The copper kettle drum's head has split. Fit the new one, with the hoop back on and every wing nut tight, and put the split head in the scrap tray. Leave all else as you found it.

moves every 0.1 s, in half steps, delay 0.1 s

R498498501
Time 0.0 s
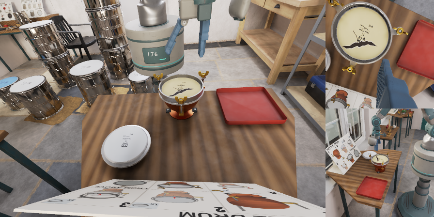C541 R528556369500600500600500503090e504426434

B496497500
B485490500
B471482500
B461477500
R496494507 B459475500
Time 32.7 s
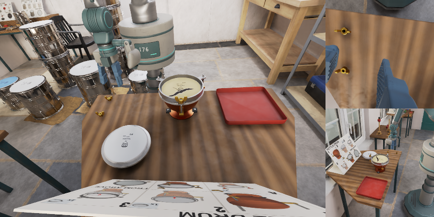C541 R448590392499600500597501474063e457441435

R596442438499524498500
R599454434500526498500
R606472434500528498500
R607488434499528498504
R609498435498528500500
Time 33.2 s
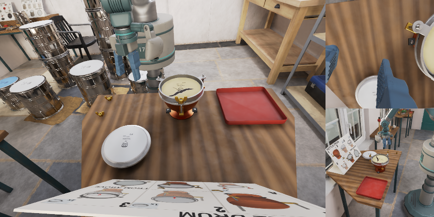C541 R473577375499600500588501452063e473439436

R607500434498528500500
R607502434499528498497
R605502436499528498500
R598504438499526498500
R589502444499522498500
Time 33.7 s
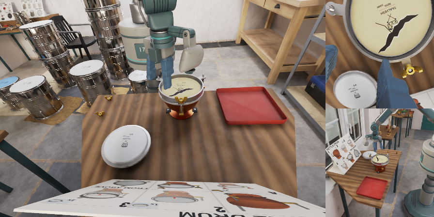C541 R502577357499600500572501430064e488450428

R569502458499516498500
R546500473498512500500
R522500487
hold
R498498501499500498500
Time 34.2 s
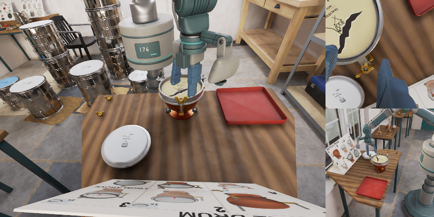C541 R519578347499600500561501421064e496461423

hold
hold
hold
hold
R495496503
R493496502
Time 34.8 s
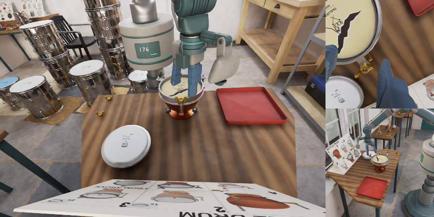C541 R519578346500600500561500421064e496461423

hold
hold
hold
R501524504500502500500
R499546512
R487540536
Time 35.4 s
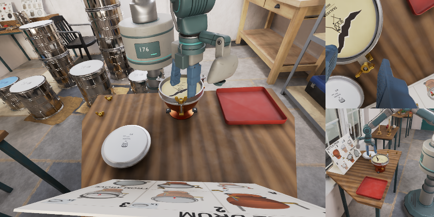C541 R519580347500600500561500421064e496461423

R470512554
R453500556
R436500540
R447498499
R455498474
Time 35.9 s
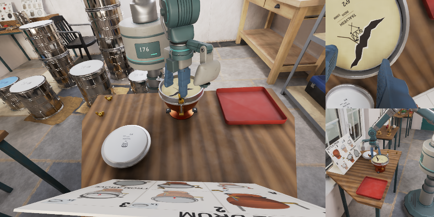C541 R511585356500600499561499421064e493456425

R460496463
R467496461
R488496458
R515496458
R536496474
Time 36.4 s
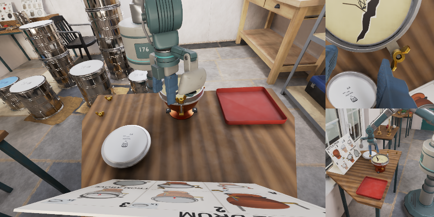C541 R502585346500600500561500420064e488462420

R548498491
R548498512
R546498528
R541496541
R531496547
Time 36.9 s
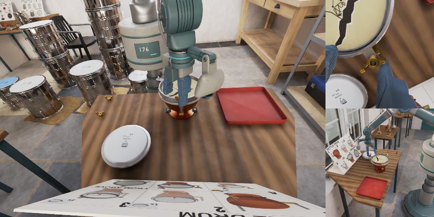C541 R513585345500600500560500420064e494464420

R505496547
R478496544
R460496529
R451496512
R451496490
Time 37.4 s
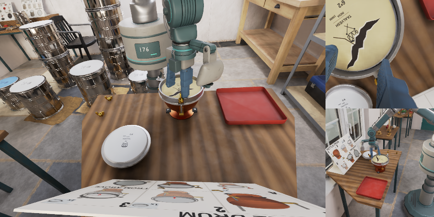C541 R513585355500600500561500420064e494457425

R453496474
R460496463
R472498458
R497498456
R521496460
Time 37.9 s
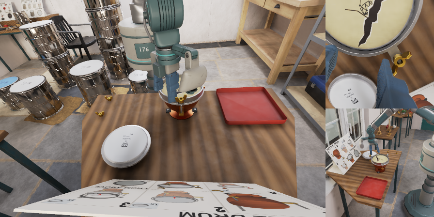C541 R503585348500600500561500420064e488460421

R538496479
R548496498
R549498519
R546498530
R539496543
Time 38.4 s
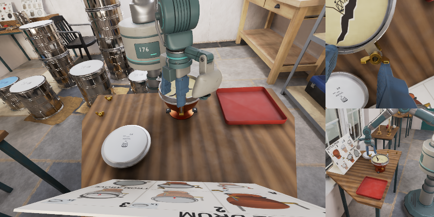C541 R511585344500600500560500420064e493465420

R523496549
R496496548
R473496543
R456496526
R450496504
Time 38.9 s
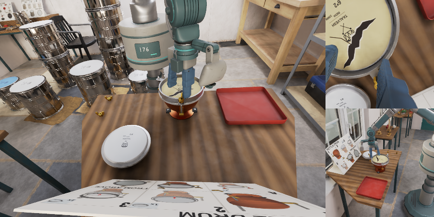C541 R514584355500600499561500420064e495457425

R451498481
R454498470
R466498463
R480496456
R505498456
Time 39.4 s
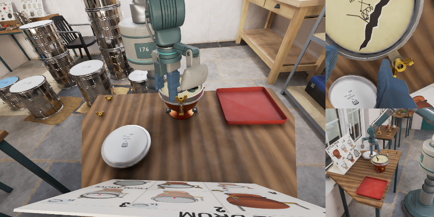C541 R503584350500600500561500420064e488459422

R526498463
R543498484
R548498506
R550496523
R545496534
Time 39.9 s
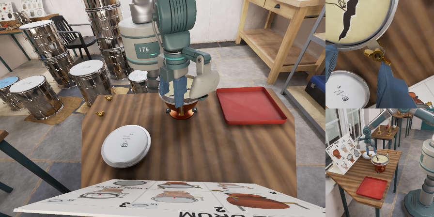C541 R509585343500600500561500420064e492465419

R532496543
R512496549
R488496547
R467496539
R454496519
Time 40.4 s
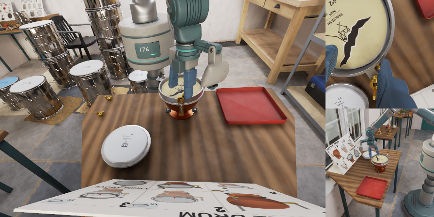C541 R516584353500600499561500420064e495458424

R450496495
R451496475
R455498468
R471498462
R490498456
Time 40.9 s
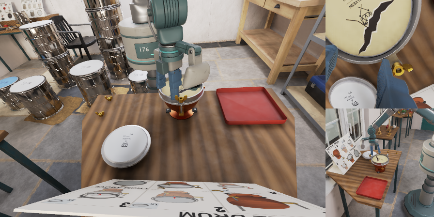C541 R504584351500600500561500420064e489458423

R513496458
R529498466500500500496
R534500482
R528502495498500500490
R523500498
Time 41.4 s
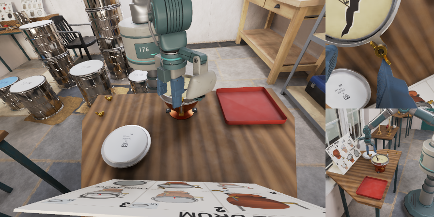C541 R507584342500600501561501420063e490466419

R522498493498500500496
R522498503
R520498518500502500496
R512496519
R501496513500500500487
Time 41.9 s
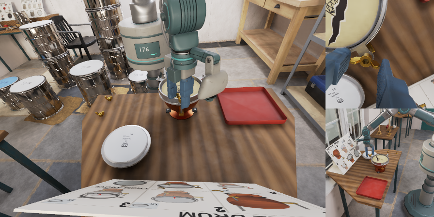C541 R514585342500600500560500420046e494466419

hold
hold
hold
R497498503500492500493
R502496509500450500504
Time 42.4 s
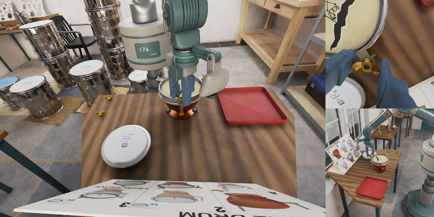C541 R514585344500600500560500420039e494466420

R505496514500406500500
R505496520500384500500
R501496521500380500500
R497496522502380500500
R493496521502388500500
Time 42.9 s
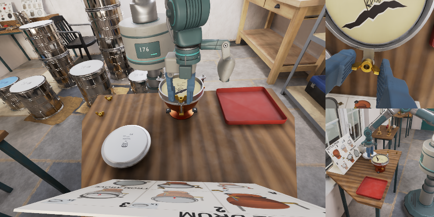C541 R516585347500600499599500486039e495463422

R492488515502426500500
R494480507500466500500
R495468503
R499464504
R500472502
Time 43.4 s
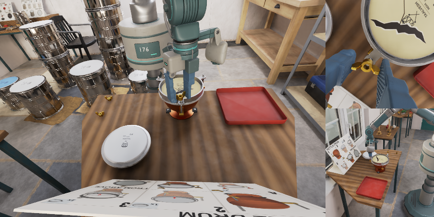C541 R515581349500600500591500542039e494459424

R500488502
hold
R500498502500498500500
hold
hold
